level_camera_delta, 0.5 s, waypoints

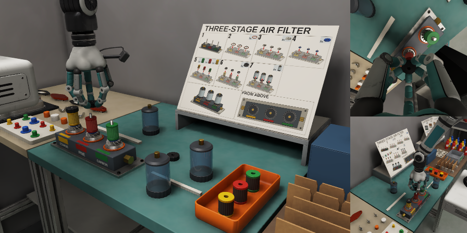R -232 234 799, 1 100 0, -80 1 -60, 29, tips 0 -22 145, 22 -7 145, 13 19 145, -13 18 146, -21 -7 146. Base. Camera 391, -1 33 94, 100 3 0

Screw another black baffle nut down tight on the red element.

R492513499500481501485t500510495i485505492m490488492r509487492l515505492 B500500500
